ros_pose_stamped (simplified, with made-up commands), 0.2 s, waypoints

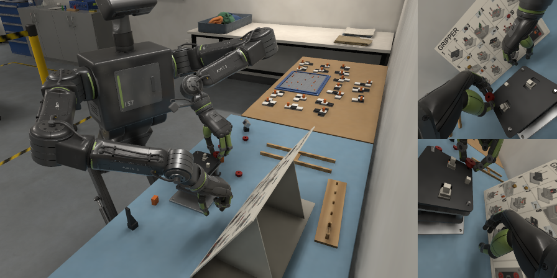R 518 -13 57, 0 0 -100, 11 99 0, 31, tips 15 24 125, 24 70 125, 6 69 125, -10 40 66, -21 39 59. L 389 104 136, 1 2 -100, -97 -23 -2, 17, tips 15 -31 125, 24 -63 125, 7 -64 126, -10 -43 56, -22 -42 51. Base. Camera 1053 -429 673, -69 52 -50, 61 79 -2
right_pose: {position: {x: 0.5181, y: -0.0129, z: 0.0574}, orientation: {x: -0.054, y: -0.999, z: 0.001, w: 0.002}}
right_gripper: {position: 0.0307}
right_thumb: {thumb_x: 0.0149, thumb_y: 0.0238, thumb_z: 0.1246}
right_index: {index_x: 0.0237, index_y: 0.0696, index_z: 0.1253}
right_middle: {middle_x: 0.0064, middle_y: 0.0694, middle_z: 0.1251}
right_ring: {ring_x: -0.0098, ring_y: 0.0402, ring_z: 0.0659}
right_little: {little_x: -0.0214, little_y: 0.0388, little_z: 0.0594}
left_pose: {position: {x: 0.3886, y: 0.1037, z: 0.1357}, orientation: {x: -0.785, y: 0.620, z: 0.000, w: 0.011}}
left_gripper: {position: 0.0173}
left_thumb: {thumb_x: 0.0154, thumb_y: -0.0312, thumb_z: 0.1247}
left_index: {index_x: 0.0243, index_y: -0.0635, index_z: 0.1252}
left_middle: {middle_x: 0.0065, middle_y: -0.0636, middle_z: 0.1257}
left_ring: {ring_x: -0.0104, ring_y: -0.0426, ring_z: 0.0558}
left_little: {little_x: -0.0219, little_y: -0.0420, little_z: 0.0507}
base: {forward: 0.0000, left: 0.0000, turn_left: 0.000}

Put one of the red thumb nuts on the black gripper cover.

right_pose: {position: {x: 0.5181, y: -0.0128, z: 0.0575}, orientation: {x: -0.054, y: -0.999, z: 0.002, w: 0.002}}
right_gripper: {position: 0.0308}
right_thumb: {thumb_x: 0.0150, thumb_y: 0.0239, thumb_z: 0.1247}
right_index: {index_x: 0.0237, index_y: 0.0695, index_z: 0.1253}
right_ring: {ring_x: -0.0098, ring_y: 0.0401, ring_z: 0.0659}
right_little: {little_x: -0.0212, little_y: 0.0388, little_z: 0.0595}
left_pose: {position: {x: 0.3888, y: 0.1041, z: 0.1337}, orientation: {x: -0.785, y: 0.620, z: 0.000, w: 0.011}}
left_gripper: {position: 0.0025}
left_thumb: {thumb_x: 0.0156, thumb_y: -0.0427, thumb_z: 0.1217}
left_index: {index_x: 0.0235, index_y: -0.0587, index_z: 0.1240}
left_middle: {middle_x: 0.0063, middle_y: -0.0573, middle_z: 0.1234}
left_ring: {ring_x: -0.0107, ring_y: -0.0430, ring_z: 0.0557}
left_little: {little_x: -0.0215, little_y: -0.0419, little_z: 0.0506}
base: {forward: 0.0000, left: -0.0002, turn_left: 0.000}
